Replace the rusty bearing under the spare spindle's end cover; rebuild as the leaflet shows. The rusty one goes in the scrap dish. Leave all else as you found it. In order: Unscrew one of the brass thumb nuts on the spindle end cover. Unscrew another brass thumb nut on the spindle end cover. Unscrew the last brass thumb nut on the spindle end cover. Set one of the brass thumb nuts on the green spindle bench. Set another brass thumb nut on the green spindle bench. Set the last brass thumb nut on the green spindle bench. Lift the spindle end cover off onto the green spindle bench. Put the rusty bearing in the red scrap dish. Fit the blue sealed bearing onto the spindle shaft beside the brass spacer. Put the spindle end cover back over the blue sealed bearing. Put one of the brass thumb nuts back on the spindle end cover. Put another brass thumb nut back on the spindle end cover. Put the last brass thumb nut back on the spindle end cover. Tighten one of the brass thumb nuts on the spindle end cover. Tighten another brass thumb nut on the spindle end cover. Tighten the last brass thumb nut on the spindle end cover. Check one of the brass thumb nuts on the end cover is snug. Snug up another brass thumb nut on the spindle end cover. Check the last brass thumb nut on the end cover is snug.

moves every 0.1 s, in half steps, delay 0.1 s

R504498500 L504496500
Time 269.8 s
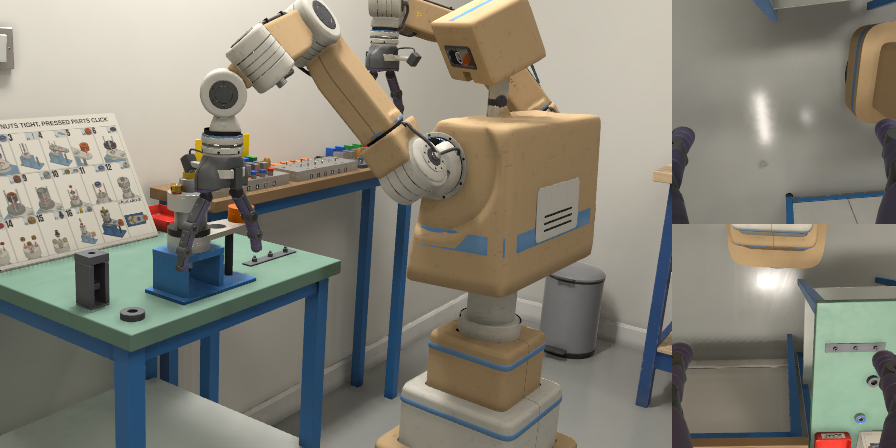C515 R526545656500600500436500423126t500426646i500574647e578502682 L462585524500600500563500577126t500575646i500426647e489503574

R504494500 L504492500
R504484500e496490498 L502482500e486500501
R506470500e498474498 L502470500e478492502
R506456500e498462498 L504458500e480480500
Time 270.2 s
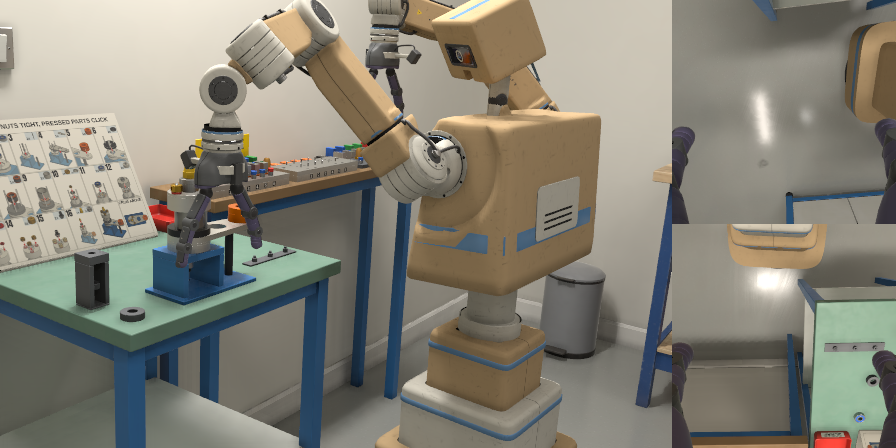C515 R526543656500600500436500423126t500426646i500574647e578501682 L462582524500600500563500577126t500575646i500426647e489502574

R504448500e498460498 L504446500e486472497
R504446500e500460496 L504442500e490468495
R504452500e498462496 L504452500e492470495
R504454500e498462496 L504456500e492470495
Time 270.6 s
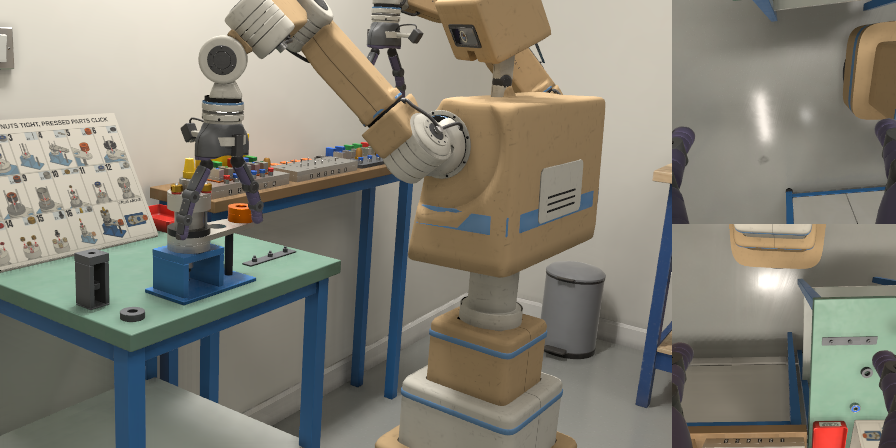C515 R526533656500600500436500423126t500426646i500574647e579492682 L462572524500600500563500578126t500575646i500426647e486497574

R504458500e498462496 L502456500e492470495
R504460500e500460496 L502458500e492470497
R504460500e498462496 L504460500e492470497
R504460500e498462496 L504460500e492470497
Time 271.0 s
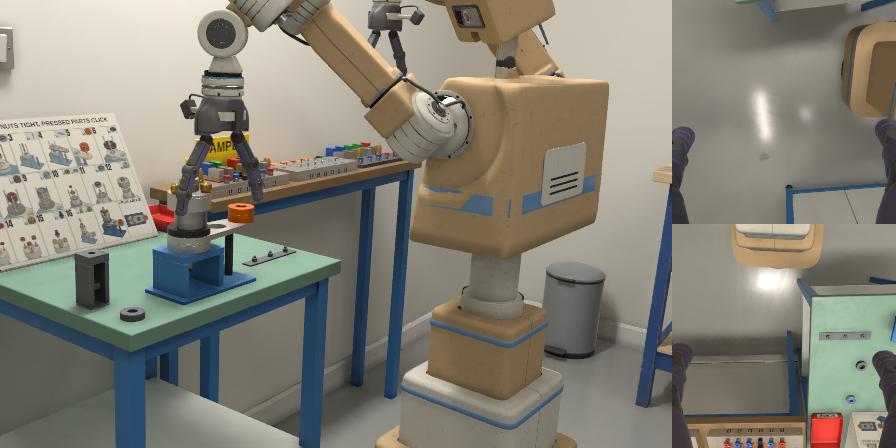C515 R526523656500600500436500423126t500426646i500574647e580481681 L462563524500600500563500577126t500575646i500426647e484488574

R504456500e500458496 L504454500e492468497
R504456502e498460496 L504454500e492468497
R504456502e496462498 L504456500e494466498
R504460500e496462498 L504460500e494466498
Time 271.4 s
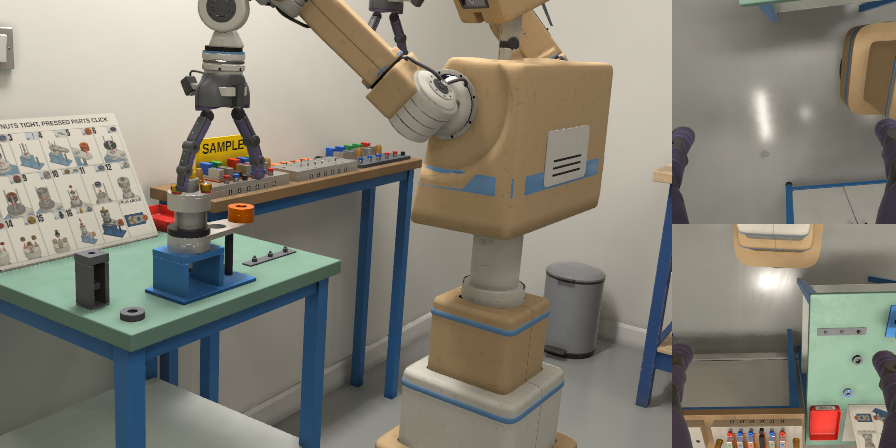C515 R526515656500600500436500423126t500426646i500574647e581474680 L462555524500600500563500577126t500575646i500426647e483483574

R504470500e500458494 L504468500e492468499
R504484500e500472494 L502480500
Re498492498
hold
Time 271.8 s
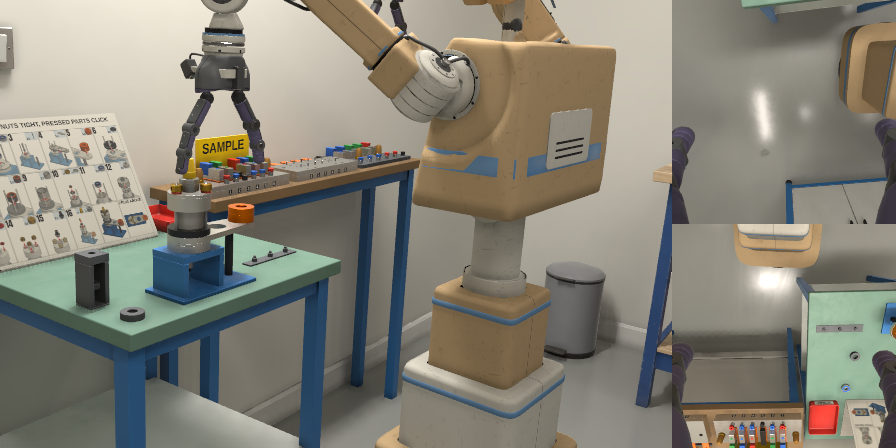C515 R526511656500600500436500423126t500426646i500574647e581466679 L462550524500600500563500577126t500575646i500426647e482476574

hold
hold
hold
R506498500500502500500
R506498498498510500500
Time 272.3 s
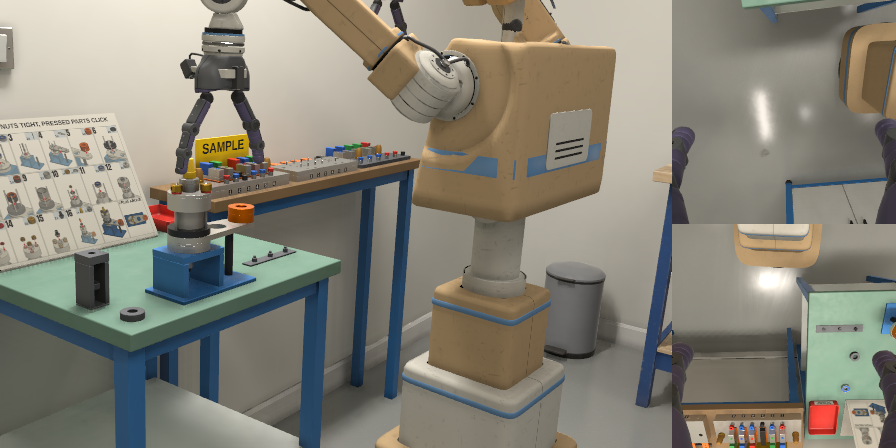C515 R526511656500600500436500423126t500426646i500574647e581466680 L462550524500600500563500577126t500575646i500426647e482477574

R504500496492526497500
R505500492488544495500
R505502488485560491500
R505502486481576486500
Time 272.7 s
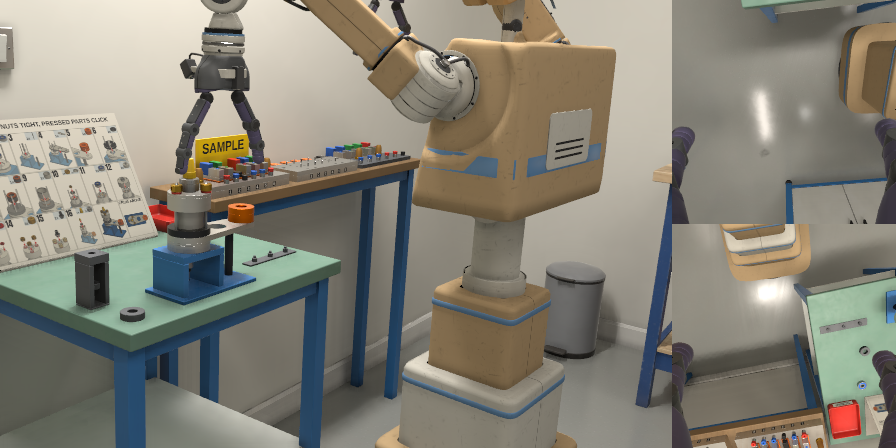C515 R526511655502600493420498440126t500426646i500574647e582465681 L462550524500600500563500577126t500575646i500426647e482477574

R501502488479592482500
R497502490480606478500
R494504494480620472500
R492508499483630467500
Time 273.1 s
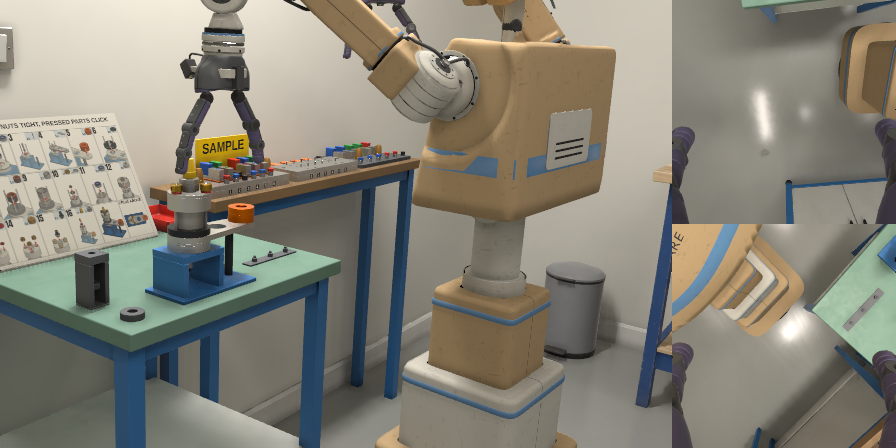C515 R525512651506597476401508507126t500426646i500574647e584465685 L462550524500600500563500577126t500575646i500426647e482476574

R489512507485638461500
R489516517487642457500
R490522529492646453500
R495530542494650449500
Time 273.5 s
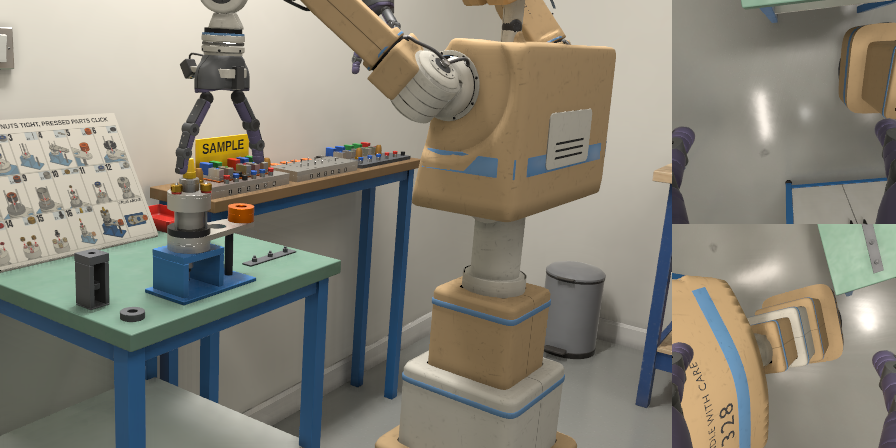C515 R521516654501592460473539588126t500426646i500574647e588463695 L462550524500600500563500577126t500575646i500426647e482476574

R502536554498652450500
R513542565502650448500e519500536
R522544574506646450500e515504533
R532544579512640453500e514504529
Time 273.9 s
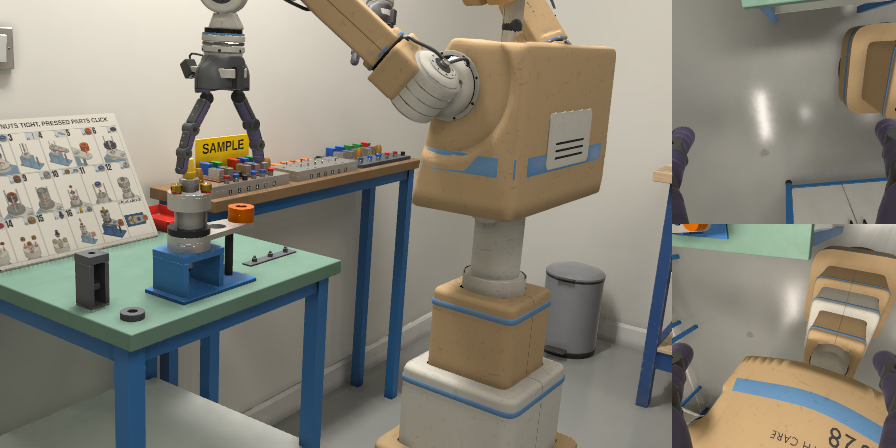C515 R522525667493593463576529558126t500426646i500574647e592463704 L462550524500600500563500577126t500575646i500426647e482477574

R541542584515632457500
R550538582517622463500
R556532579519610469500
R558528575520600474500e511504517
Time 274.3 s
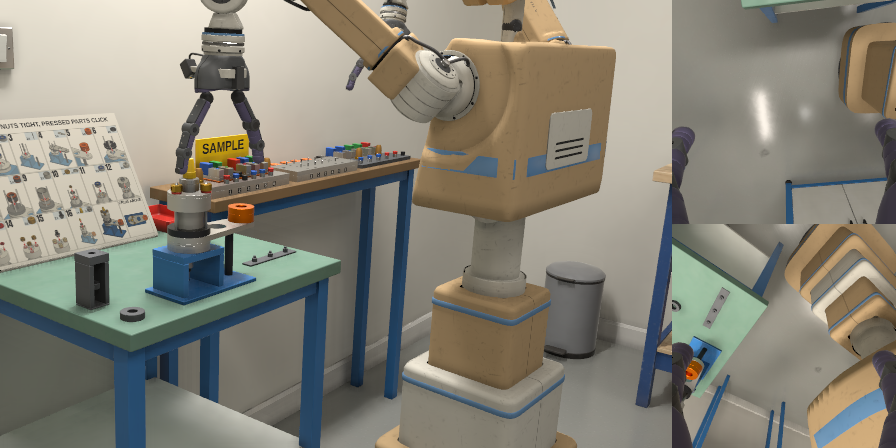C515 R532534686493598480597501474126t500426646i500574647e597464710 L462550524500600500563500577126t500575646i500426647e482477574

R555520567520586480500e505506514
R548514556519570483500e503504508
R542508548517558487500e502502504
R533504533515542491500e500502502
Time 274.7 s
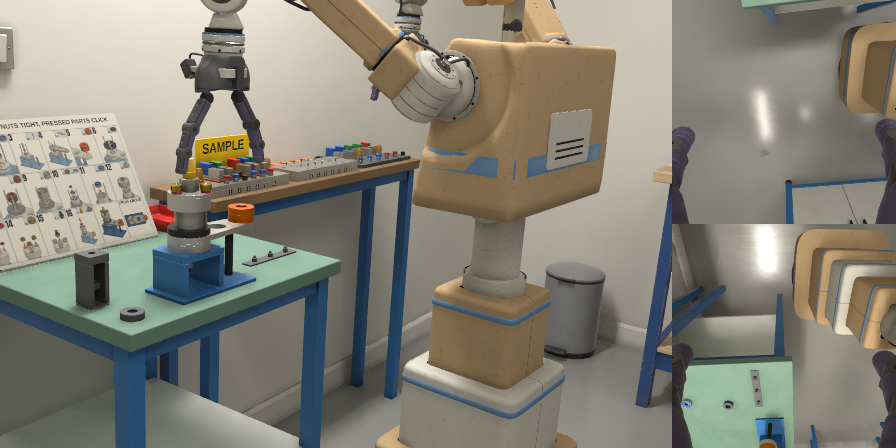C515 R541538697498600494573497431126t500426646i500574647e599465713 L462550524500600500563500577126t500575646i500426647e482477574

R524502522510526495500
hold
R506498502502502498500
hold
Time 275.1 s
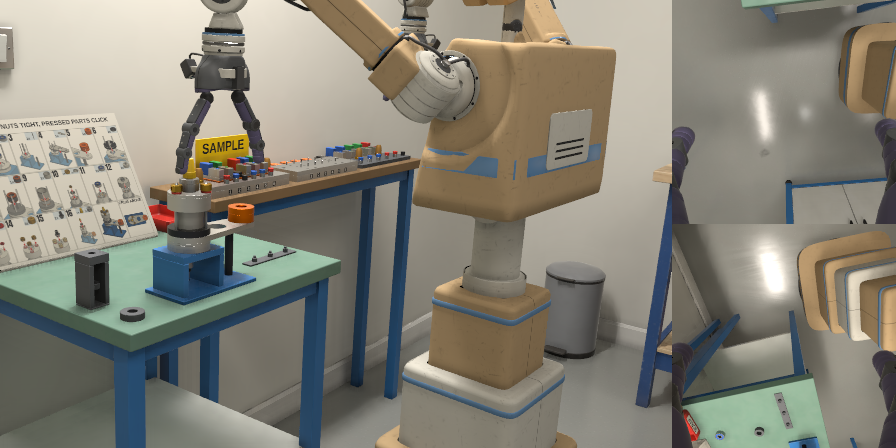C515 R545538702500600499560500420126t500426646i500574647e600465714 L462550524500600500563500577126t500575646i500426647e482477574

R502498500500500500500
hold
R504498500
hold
R508496499
hold
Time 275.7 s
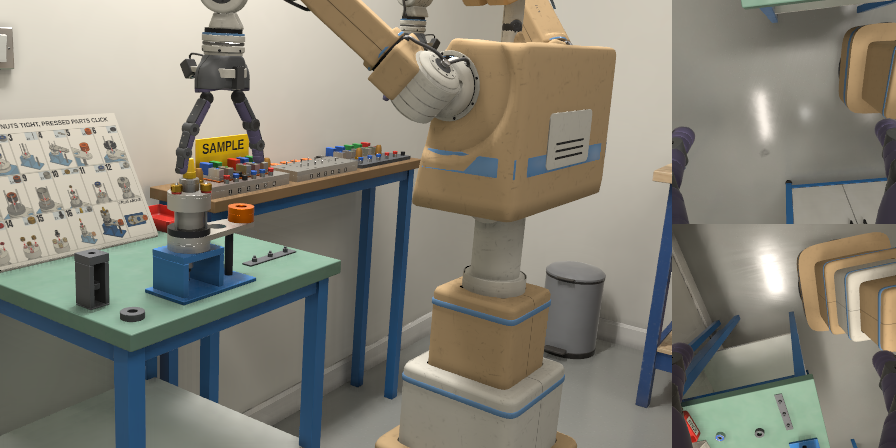C515 R545538702500600500560499420126t500426646i500574647e600465714 L462550524500600500563500577126t500575646i500426647e482477574

hold
hold
hold
B500505506
R504498500 B501516518
